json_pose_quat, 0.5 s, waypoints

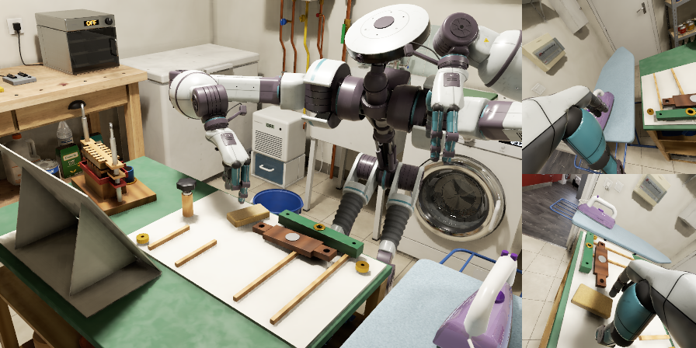R 644 -213 85, 2 2 -100, 54 84 2, 42, tips 22 15 153, 21 101 155, 9 55 92. L 514 252 286, 0 0 -100, -94 -34 0, 119, tips 21 14 152, 30 -130 154, 6 -130 154. Camera 1583 394 684, -78 -44 -44, -50 87 3
{"right": {"position": [0.644, -0.213, 0.085], "rotation": [0.007, 0.283, 0.959, 0.010], "gripper": 0.042, "thumb": [0.022, 0.015, 0.153], "index": [0.021, 0.101, 0.155], "middle": [0.009, 0.055, 0.092]}, "left": {"position": [0.514, 0.252, 0.286], "rotation": [0.001, 0.819, -0.574, -0.001], "gripper": 0.119, "thumb": [0.021, 0.014, 0.152], "index": [0.030, -0.130, 0.154], "middle": [0.006, -0.130, 0.154]}}

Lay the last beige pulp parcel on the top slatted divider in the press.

{"right": {"position": [0.648, -0.174, 0.058], "rotation": [0.005, 0.240, 0.971, 0.015], "gripper": 0.043, "middle": [0.009, 0.055, 0.093]}, "left": {"rotation": [0.001, 0.819, -0.574, 0.000]}}
